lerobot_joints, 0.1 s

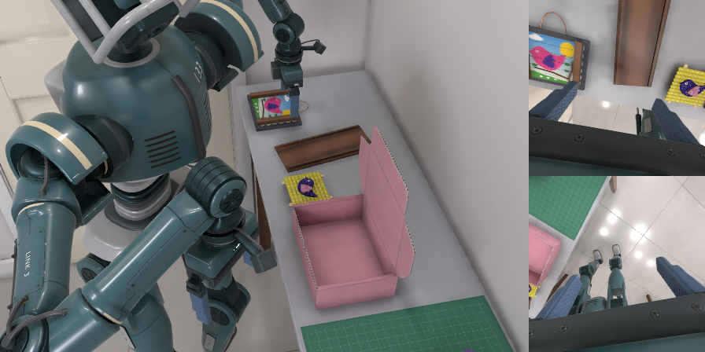R joints 83 51 -58 121 -79 115 -108, 361 -207 386, 0 0 -100, 0 -100 0, 110. L joints 47 138 -108 133 81 -34 38, 50 490 163, 0 1 -100, 68 -73 -1, 110. Torso joints 503. Base. Camera 723 -627 1141, -41 59 -69, 84 54 -3
{"right_j1.pos": 83.2, "right_j2.pos": 50.6, "right_j3.pos": -57.8, "right_j4.pos": 121.5, "right_j5.pos": -79.1, "right_j6.pos": 115.1, "right_j7.pos": -107.9, "right_grip.pos": 100, "left_j1.pos": 46.9, "left_j2.pos": 137.8, "left_j3.pos": -107.9, "left_j4.pos": 132.9, "left_j5.pos": 81.0, "left_j6.pos": -34.0, "left_j7.pos": 37.6, "left_grip.pos": 100, "t1.pos": 502.8, "forward.pos": 0.0, "left.pos": 0.0, "turn_left.pos": 0.0}

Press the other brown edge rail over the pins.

{"right_j1.pos": 83.2, "right_j2.pos": 50.5, "right_j3.pos": -57.8, "right_j4.pos": 121.5, "right_j5.pos": -79.1, "right_j6.pos": 115.1, "right_j7.pos": -107.8, "right_grip.pos": 100, "left_j1.pos": 46.7, "left_j2.pos": 137.7, "left_j3.pos": -106.7, "left_j4.pos": 134.1, "left_j5.pos": 80.7, "left_j6.pos": -34.7, "left_j7.pos": 39.2, "left_grip.pos": 100, "t1.pos": 503.0, "forward.pos": 0.0, "left.pos": 0.1, "turn_left.pos": 0.0}
